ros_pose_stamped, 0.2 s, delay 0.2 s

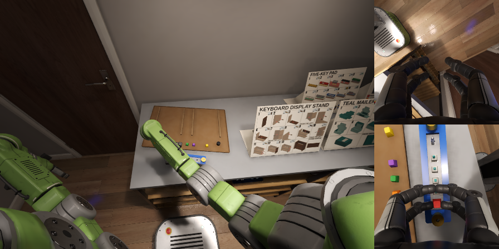R 449 16 45, -10 -39 -91, -97 25 0, 0, tips 18 -7 130, 18 5 130, -18 15 130, -18 -14 130. L 363 535 138, 0 0 -100, 54 84 0, 31, tips 18 23 147, 18 -23 147, -18 -24 146, -18 23 146. Base. Head -6 52. Camera 108 -4 771, 61 -6 -79, -10 -100 0
right_pose: {position: {x: 0.4489, y: 0.0161, z: 0.0452}, orientation: {x: 0.598, y: -0.775, z: 0.125, w: 0.164}}
right_gripper: {position: 0.0000}
right_thumb: {thumb_x: 0.0184, thumb_y: -0.0073, thumb_z: 0.1300}
right_index: {index_x: 0.0184, index_y: 0.0046, index_z: 0.1302}
right_middle: {middle_x: -0.0184, middle_y: 0.0146, middle_z: 0.1300}
right_ring: {ring_x: -0.0184, ring_y: -0.0139, ring_z: 0.1296}
left_pose: {position: {x: 0.3635, y: 0.5351, z: 0.1384}, orientation: {x: 0.279, y: 0.960, z: 0.001, w: 0.000}}
left_gripper: {position: 0.0308}
left_thumb: {thumb_x: 0.0184, thumb_y: 0.0234, thumb_z: 0.1467}
left_index: {index_x: 0.0184, index_y: -0.0234, index_z: 0.1470}
left_middle: {middle_x: -0.0184, middle_y: -0.0236, middle_z: 0.1464}
left_ring: {ring_x: -0.0184, ring_y: 0.0230, ring_z: 0.1462}
base: {forward: 0.0000, left: 0.0000, turn_left: 0.000}
head: {pan: -0.096, tilt: 0.909}

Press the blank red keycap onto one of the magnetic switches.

right_pose: {position: {x: 0.4487, y: 0.0157, z: 0.0454}, orientation: {x: 0.597, y: -0.775, z: 0.126, w: 0.164}}
right_gripper: {position: 0.0169}
right_thumb: {thumb_x: 0.0184, thumb_y: -0.0184, thumb_z: 0.1311}
right_index: {index_x: 0.0184, index_y: 0.0178, index_z: 0.1307}
right_middle: {middle_x: -0.0184, middle_y: 0.0190, middle_z: 0.1305}
right_ring: {ring_x: -0.0184, ring_y: -0.0184, ring_z: 0.1302}
left_pose: {position: {x: 0.3630, y: 0.5348, z: 0.1388}, orientation: {x: 0.279, y: 0.960, z: 0.001, w: 0.000}}
left_gripper: {position: 0.0309}
left_thumb: {thumb_x: 0.0191, thumb_y: 0.0234, thumb_z: 0.1466}
left_index: {index_x: 0.0184, index_y: -0.0233, index_z: 0.1470}
left_middle: {middle_x: -0.0184, middle_y: -0.0237, middle_z: 0.1463}
left_ring: {ring_x: -0.0184, ring_y: 0.0233, ring_z: 0.1463}
head: {pan: -0.097, tilt: 0.908}
